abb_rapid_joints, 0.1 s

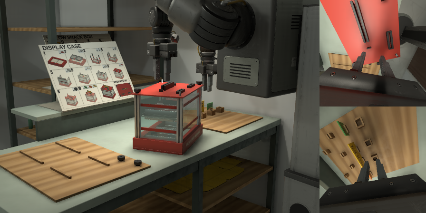R joints 101 24 -123 64 -68 21 41, 642 -318 146, 0 0 -100, -100 0 0, 20. L joints 124 18 -117 123 -60 19 -75, 432 131 267, 0 0 -100, -100 -4 0, 41. Torso joints 805. Base. Camera -587 957 454, 76 -61 -22, -63 -78 0
T_ROB_R: MoveAbsJ [100.5,24.3,-123.2,64.1,-67.7,21.0,41.1], vmax, fine, tool0;
T_ROB_R: g_MoveTo 20.2;
T_ROB_L: MoveAbsJ [124.4,17.6,-116.6,122.6,-59.8,19.5,-75.2], vmax, fine, tool0;
T_ROB_L: g_MoveTo 41.0;
Set_torso [805.0];
Set_base [0.0,0.0,0.0];

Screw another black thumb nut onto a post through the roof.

T_ROB_R: MoveAbsJ [100.5,24.4,-123.1,64.2,-67.7,20.8,41.2], vmax, fine, tool0;
T_ROB_L: MoveAbsJ [125.6,24.2,-118.4,126.8,-60.9,18.4,-67.9], vmax, fine, tool0;
T_ROB_L: g_MoveTo 38.0;
